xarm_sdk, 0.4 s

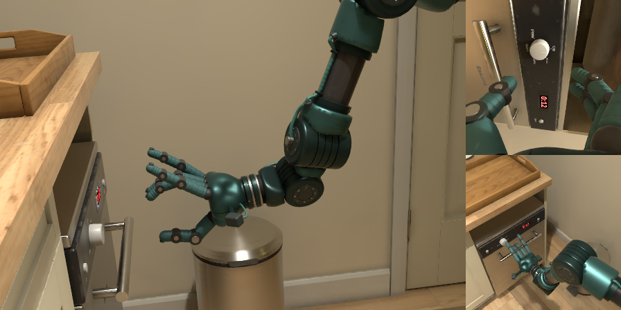R 92 -824 673, 0 -99 -15, 0 -15 99, 67, tips 0 -43 144, 35 100 132, 12 42 147, -12 42 147, -35 102 129. Camera 1041 -790 1113, -94 10 -34, 12 99 -6
arm.set_servo_cartesian([91.5, -823.6, 673.1, 98.5, 0.1, 0.1])
arm.set_gripper_position(452)
arm.move_thumb(0.0, -43.5, 144.2)
arm.move_index(34.5, 100.0, 131.5)
arm.move_middle(11.5, 41.8, 146.6)
arm.move_ring(-11.5, 41.9, 146.8)
arm.move_little(-34.5, 102.3, 129.1)

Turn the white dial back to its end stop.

arm.set_servo_cartesian([91.9, -793.5, 689.5, 100.8, -0.2, 0.0])
arm.set_gripper_position(491)
arm.move_thumb(0.0, -45.4, 144.2)
arm.move_index(34.5, 103.1, 128.4)
arm.move_middle(11.5, 44.1, 146.6)
arm.move_ring(-11.5, 44.2, 146.8)
arm.move_little(-34.5, 101.9, 129.5)
